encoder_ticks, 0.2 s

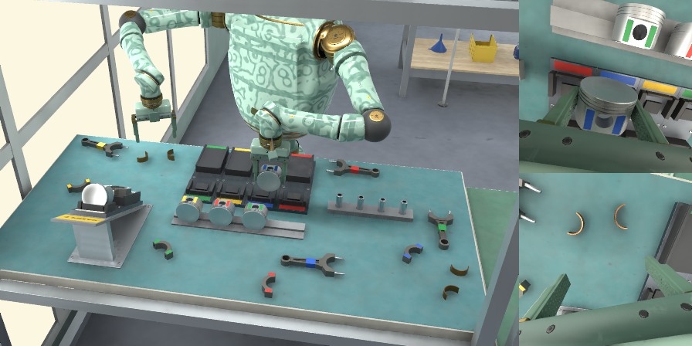R joints 89 43 -102 106 109 -91 38, 440 -198 130, -1 0 -100, -80 60 1, 110. L joints 57 53 -69 122 104 -113 130, 370 228 116, 0 0 -100, 49 -87 0, 71. Torso joints 399. Base. Camera 1540 1127 1152, -64 -51 -57, -63 78 1
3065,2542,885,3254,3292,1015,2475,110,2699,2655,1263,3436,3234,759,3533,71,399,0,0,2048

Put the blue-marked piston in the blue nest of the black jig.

3064,2542,885,3254,3291,1015,2475,110,2680,2608,1232,3445,3187,765,3585,55,399,0,0,2048
